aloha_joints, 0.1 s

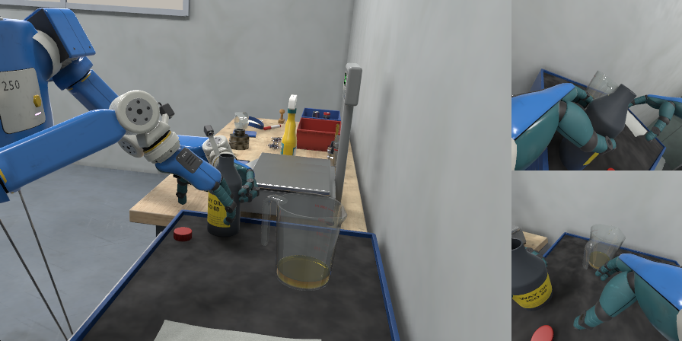R joints 35 52 -25 109 -131 75 -112, 611 -190 111, 2 44 -90, 96 -27 -10, 87, tips 15 -4 124, 21 98 126, 4 98 125. L joints 33 22 -29 80 99 -37 19, 623 -52 95, -21 -96 -20, -98 21 0, 65, tips 15 -7 124, 21 -86 125, 4 -88 125. Torso joints 716. Camera 784 -952 433, -10 95 -30, 99 13 6
[0.576, 0.391, -0.500, 1.393, 1.721, -0.649, 0.336, 0.67, 0.015, -0.007, 0.124, 0.021, -0.086, 0.125, 0.004, -0.088, 0.125, 0.608, 0.903, -0.434, 1.900, -2.283, 1.311, -1.961, 0.90, 0.015, -0.004, 0.124, 0.021, 0.098, 0.126, 0.004, 0.098, 0.125, 0.716]

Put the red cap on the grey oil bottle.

[0.576, 0.391, -0.500, 1.392, 1.721, -0.650, 0.337, 0.52, 0.017, -0.041, 0.119, 0.020, -0.064, 0.123, 0.004, -0.075, 0.124, 0.664, 0.877, -0.569, 1.993, -2.423, 1.427, -1.914, 0.83, 0.015, 0.000, 0.124, 0.021, 0.094, 0.126, 0.004, 0.094, 0.125, 0.716]
